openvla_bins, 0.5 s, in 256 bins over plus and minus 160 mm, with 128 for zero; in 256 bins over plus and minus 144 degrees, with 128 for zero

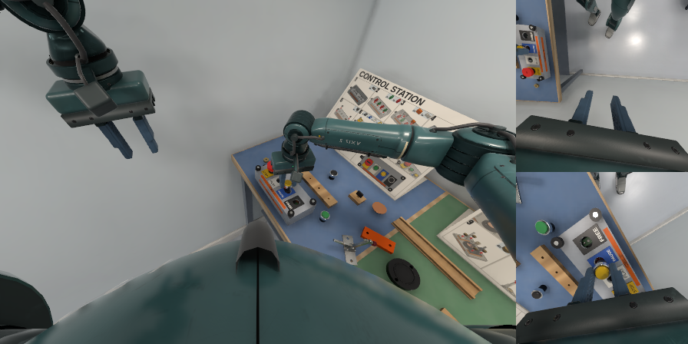R 94 33 591, 0 65 76, -99 12 -10, 28. L -216 -44 346, 0 65 76, -94 26 -22, 33. Base. Head 0 50. Camera 1431, 0 -64 -77

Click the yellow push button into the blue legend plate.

132 132 130 128 128 128 1 128 128 128 128 128 128 78 128 128 128 128 128
